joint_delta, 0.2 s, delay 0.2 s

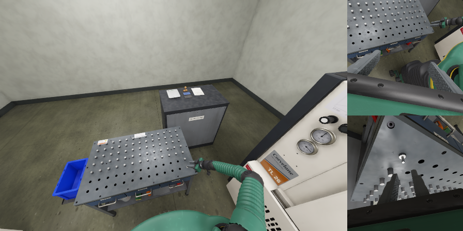R joints 59 107 44 72 -12 14 -100, 562 -268 879, 47 47 -74, -71 71 -1, 30. L joints 59 -1 -31 126 28 85 51, 190 381 1393, 47 -43 -77, -52 -84 15, 110. Torso joints 930. Base. Head -12 42. Camera 123 -28 1924, 72 -15 -67, -21 -98 0

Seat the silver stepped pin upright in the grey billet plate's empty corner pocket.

R569351487683497479556500 L500501500500500500500500 B500500500
